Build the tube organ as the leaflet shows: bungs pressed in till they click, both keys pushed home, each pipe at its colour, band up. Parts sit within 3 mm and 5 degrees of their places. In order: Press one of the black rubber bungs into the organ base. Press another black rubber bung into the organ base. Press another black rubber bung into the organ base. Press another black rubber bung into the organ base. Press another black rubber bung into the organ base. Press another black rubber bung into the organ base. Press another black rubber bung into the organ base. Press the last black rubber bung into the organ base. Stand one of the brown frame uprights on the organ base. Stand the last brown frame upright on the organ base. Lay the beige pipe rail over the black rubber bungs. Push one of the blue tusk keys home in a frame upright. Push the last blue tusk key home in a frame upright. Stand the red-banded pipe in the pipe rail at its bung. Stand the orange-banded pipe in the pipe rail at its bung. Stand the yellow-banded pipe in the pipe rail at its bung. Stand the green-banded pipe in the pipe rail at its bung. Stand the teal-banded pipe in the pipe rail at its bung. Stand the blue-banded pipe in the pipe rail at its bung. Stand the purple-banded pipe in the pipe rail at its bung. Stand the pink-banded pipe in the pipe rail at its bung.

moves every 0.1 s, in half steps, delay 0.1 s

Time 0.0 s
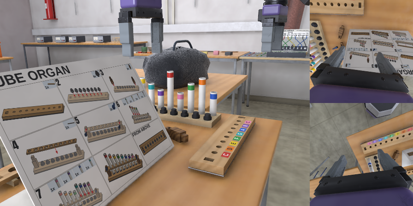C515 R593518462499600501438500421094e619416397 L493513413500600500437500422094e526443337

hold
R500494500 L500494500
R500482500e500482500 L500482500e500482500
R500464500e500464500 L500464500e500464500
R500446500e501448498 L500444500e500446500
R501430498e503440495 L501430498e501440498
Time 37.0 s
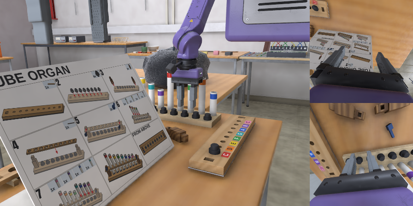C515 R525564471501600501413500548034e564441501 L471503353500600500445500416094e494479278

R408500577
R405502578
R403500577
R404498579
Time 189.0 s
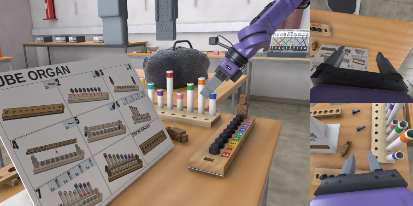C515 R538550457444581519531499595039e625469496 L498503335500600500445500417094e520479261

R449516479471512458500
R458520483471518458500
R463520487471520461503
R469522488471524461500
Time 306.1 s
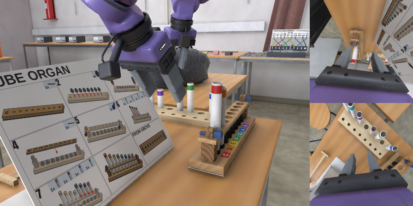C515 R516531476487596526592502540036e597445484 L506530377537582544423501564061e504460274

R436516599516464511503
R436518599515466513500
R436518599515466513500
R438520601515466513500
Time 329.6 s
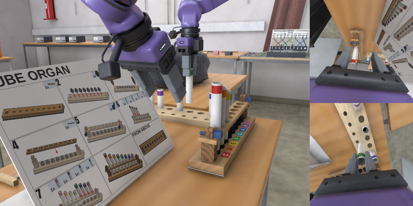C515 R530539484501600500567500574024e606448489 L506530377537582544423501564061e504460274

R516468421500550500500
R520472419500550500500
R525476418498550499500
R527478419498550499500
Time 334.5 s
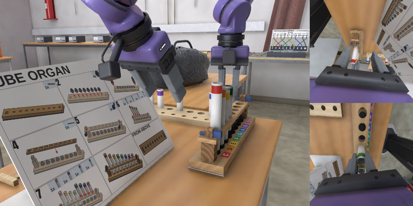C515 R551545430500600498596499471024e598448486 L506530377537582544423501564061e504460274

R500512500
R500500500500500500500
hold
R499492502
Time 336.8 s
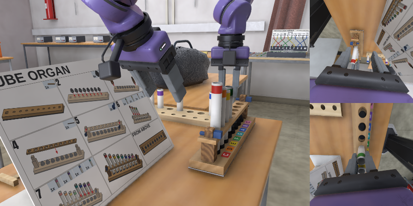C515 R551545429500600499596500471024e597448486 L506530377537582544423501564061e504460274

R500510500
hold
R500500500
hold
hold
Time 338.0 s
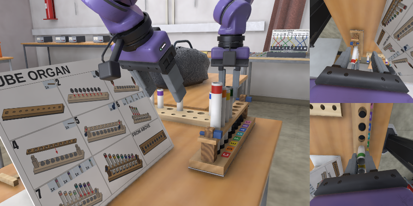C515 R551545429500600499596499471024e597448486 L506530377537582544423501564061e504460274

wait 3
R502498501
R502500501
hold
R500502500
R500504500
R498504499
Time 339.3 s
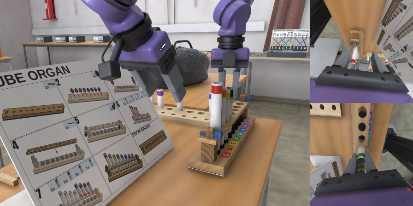C515 R551546429500600499596499471024e597449486 L506530377537582544423501564061e504460274

R501506498
R501506498
R500506500
hold
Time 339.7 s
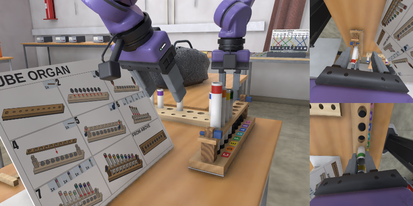C515 R551548429500600499596500471024e596450486 L506530377537582544423501564061e504460274

R500504500
R500504500
R500506500
R500508500
R500510500
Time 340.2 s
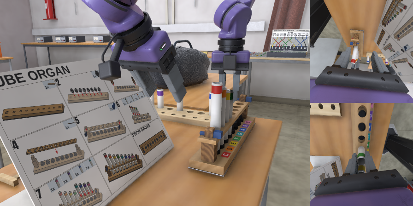C515 R551548429500600499596500471024e596450485 L506530377537582544423500564061e504460274

hold
R499500502
hold
hold
hold
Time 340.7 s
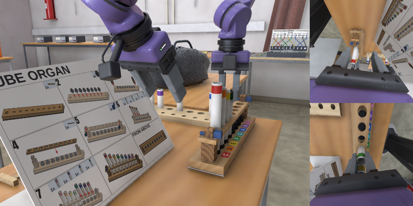C515 R551548429500600499596499471024e596450486 L506530377537582544423501564061e504460274

hold
hold
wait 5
R500500500502500501514
R500500500502500501510
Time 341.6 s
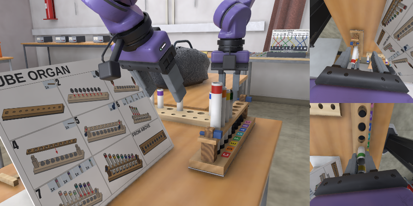C515 R551548429500600498596499471024e596450486 L506530377537582544423501564061e504460274

hold
hold
hold
R503490499
R503478499
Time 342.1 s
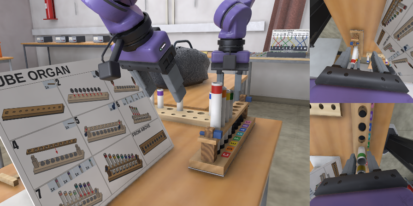C515 R551548429500600499596500471034e596450485 L506530377537582544423501564061e504460274

R504460498
R501446498
R492436512500494500500
R481434531503488499500
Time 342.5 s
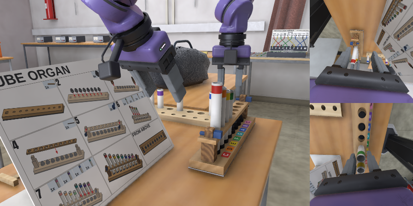C515 R552542429499600499596500471034e599446486 L506530377537582544423501564061e504460274

R467452558506478499500
R457474580508470498500
R449492596510464500500
R443500604512462501500
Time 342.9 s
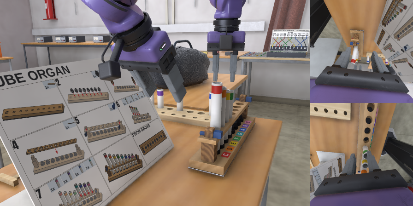C515 R548535436500600501598501480034e602443486 L506530377537582544423501564061e504460274

R442504606513460499500
R441506607514460500505
R442506606513460502500
R440506604513460502500
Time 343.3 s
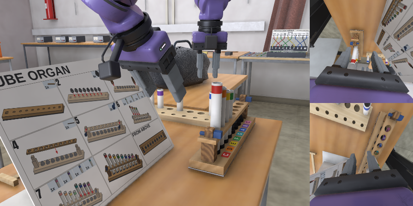C515 R539535451499600507600501500034e603442486 L506530377537582544423501564061e504460274

R440506602512460501500
R440508602511460502500
R438506601512460504500
R437506598511460505500
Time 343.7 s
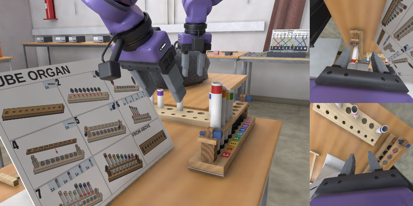C515 R528536469496599513597501524039e600443486 L506530377537582544423501564061e504460274

R437510598511460505500
R438516601508460506500
R438520601508460506500
R438522601510460507504
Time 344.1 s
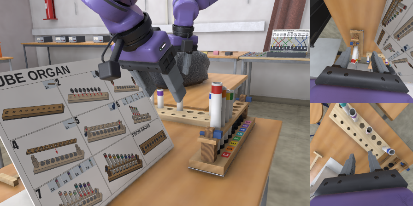C515 R520538482492598516591501542039e598445485 L506530377537582544423500564061e504460274

R436522599510460507500
R436522599510460507500
R436518597510462507500
R435516594510462507500
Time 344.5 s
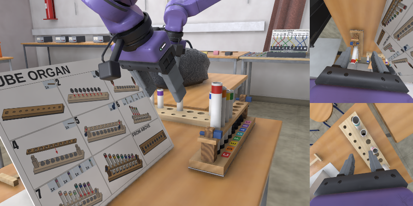C515 R510541497485597518580501560043e594451485 L506530377537582544423501564061e504460274

R439516592508462506500
R441516586507464507503
R451522575505468506500
R458528561505474506495
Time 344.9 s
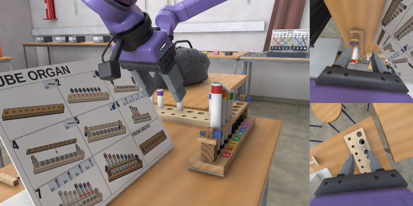C515 R500543511479596518566500575046e588460482 L506530377537582544423501564061e504460274

R473532539
R484532520
R494524508
hold
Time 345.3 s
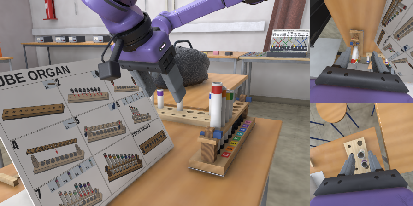C515 R495548519475595517558500582041e583468478 L506530377537582544423501564061e504460274

hold
hold
hold
R497504498
R494508498500498500503
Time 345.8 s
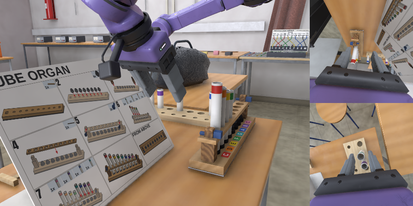C515 R495549519475595518558500582041e582469478 L506530377537582544423501564061e504460274

R493516495
R495522497501498498494
R497530498
R497534501
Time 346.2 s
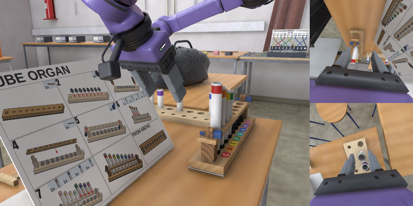C515 R494551519475595517557500582038e581471476 L506530377537582544423501564061e504460274

R497536501500500500500
R498534499
R500528500
R498522499
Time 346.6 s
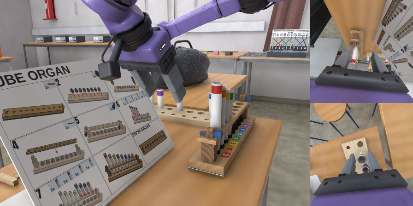C515 R493556519475595518557499582038e579476474 L506530377537582544423501564061e504460274

R500514500
hold
hold
R500500500500500500462
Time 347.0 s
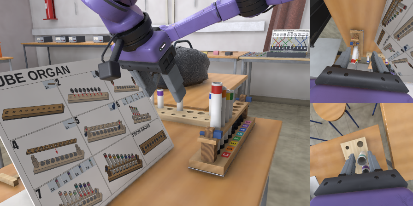C515 R493559519475595518557500582038e578478472 L506530377537582544423501564061e504460274

hold
hold
hold
hold
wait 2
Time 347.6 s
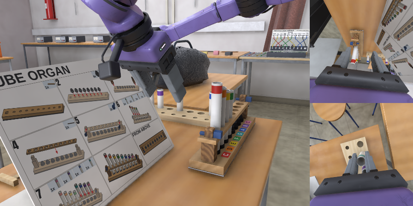C515 R493559519475595518557500582024e578478472 L506530377537582544423501564061e504460274

hold
R500492500
R500482500
R500466500
R502454497
R502444487500504500500
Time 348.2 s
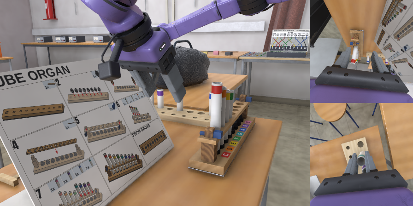C515 R493557519475595518557499582024e578476473 L506530377537582544423501564061e504460274

R502436472500508500500
R500438447500516500500
R499440424498522499500
R504446406498528499500
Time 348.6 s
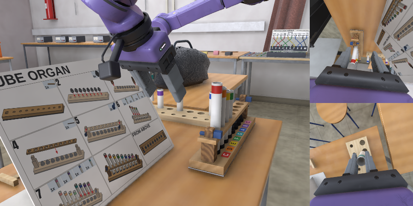C515 R493547514476595519561500580024e582468478 L506530377537582544423501564061e504460274

R513450400498532499500
R529456401498538499500
R545462407500542500500e518426503
R564472415500546500500
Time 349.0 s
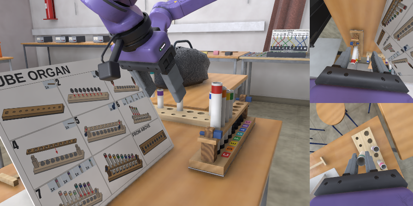C515 R495540499479595522573500568024e584457479 L506530377537582544423501564061e504460274

R578482422498548499500
R587488427498550499500
R592490427498550499500
R594490427499552497500
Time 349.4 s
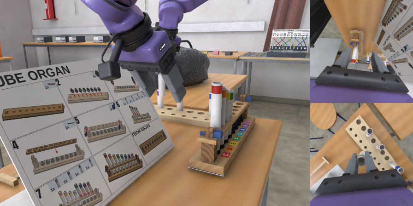C515 R507537487485595527588501548024e589447480 L506530377537582544423501564061e504460274

R594490424499552497500
R593486426499552497500
R590484426499552497500
R589482428499550497500
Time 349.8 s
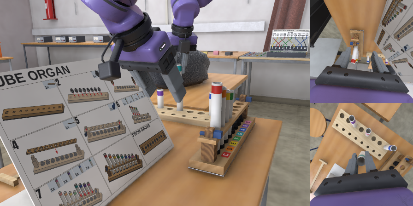C515 R521535476493595530597500523024e593440481 L506530377537582544423501564061e504460274

R590482429498550499500
R590482429500550500500
R593484428500552500500
R591486424501550498500e513478495
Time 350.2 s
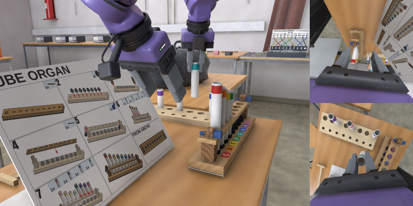C515 R535532466500595530600501497024e597436481 L506530377537582544423501564061e504460274

R589490420499548497500
R582494413499546497500
R574500407498542499500
R563504409498536499500
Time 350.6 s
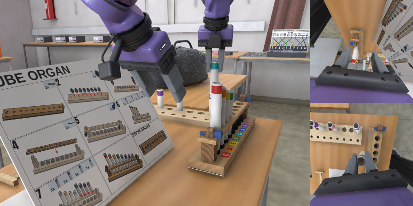C515 R548530453508595529596500472024e599433481 L506530377537582544423501564061e504461274

R551510416498530499500
R538520434498522499500
R525530454498516499500
R514534473
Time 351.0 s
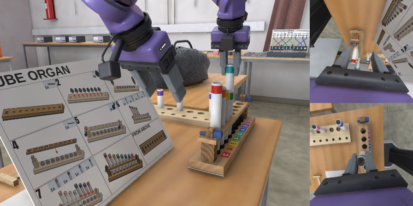C515 R556532441513595528590500457024e595434479 L506530377537582544423501564061e504461274

R506534487
hold
hold
R500504500
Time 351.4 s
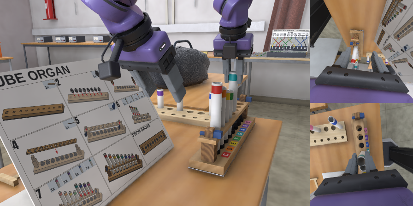C515 R557537439514595527589500455024e592437479 L506530377537582544423501564061e504461274

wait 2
R500502500
R497504501
R497506501
R497508501
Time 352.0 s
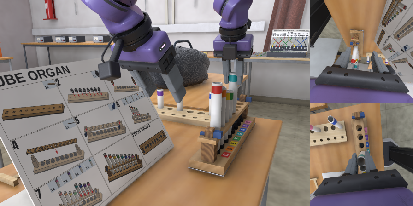C515 R557537439514595527589500455024e592438479 L506530377537582544423501564061e504461274

R499508502
R500508500
R500508500
R500508500
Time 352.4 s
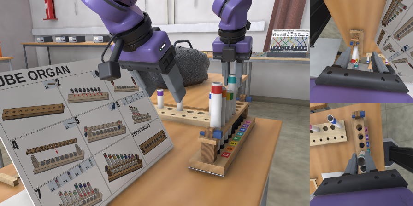C515 R557539439514595526589500455024e591439479 L506530377537582544423501564061e504461274

R500508500
R500510500
R500512500
R500514500
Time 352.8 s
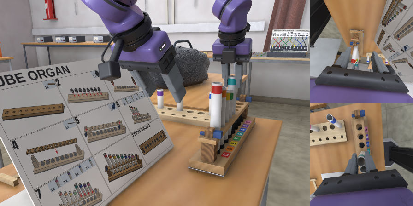C515 R557540439514595527589500455024e590439479 L506530377537582544423501564061e504461274

R500516500
R500516500
R500516500
R500514500
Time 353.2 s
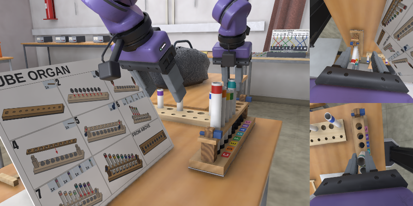C515 R557542439514595527589500455024e589441479 L506530377537582544423501564061e504461274

R500514500
R502516501
R502518501
R500518500
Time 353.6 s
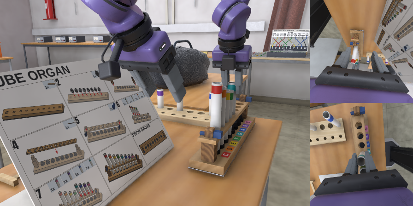C515 R557545439514595527589500455024e588442479 L506530377537582544423501564061e504461274

R498516499
R498516499
R500514500
R500512500
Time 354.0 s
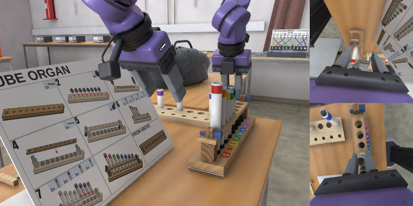C515 R557547439514595527589500455024e587444478 L506530377537582544423501564061e504461274

R500508500
R500508500
R500508500
R500510500
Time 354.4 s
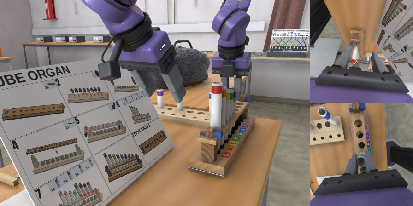C515 R557549439514595527589500455024e587445478 L506530377537582544423501564061e504461274

R500512500
R499516502
R499500502
R499498502
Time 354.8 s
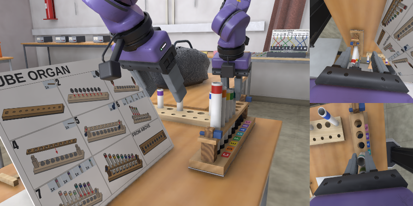C515 R557549439514595527589500455024e586445478 L506530377537582544423500564061e504461274

hold
R498494499502500501500
hold
R498498499
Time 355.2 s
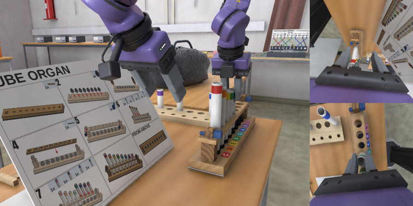C515 R557549439514595526589499455024e587445478 L506530377537582544423501564061e504461274

hold
hold
hold
hold
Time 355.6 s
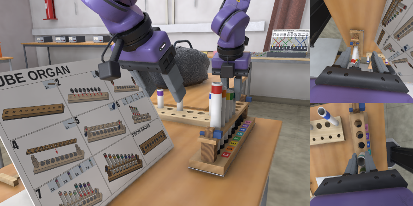C515 R557549439514595527589499455024e586445478 L506530377537582544423501564061e504461274

hold
hold
R500500500
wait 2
R502500501
hold
R502502501
R501504498
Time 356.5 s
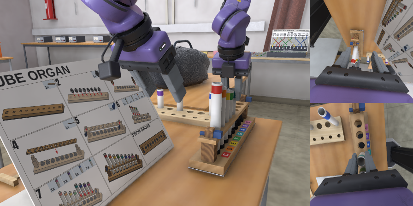C515 R557549439514595527589500455024e587445478 L506530377537582544423501564061e504461274

R501506498
R501508498
R500508500
R500508500
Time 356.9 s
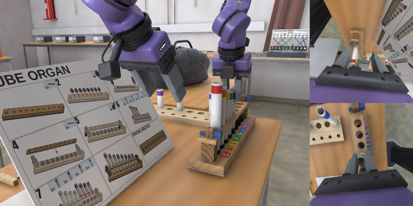C515 R557550439514595527589500455024e586446478 L506530377537582544423501564061e504461274

R502506501
R502506501
R502506501
R500506500
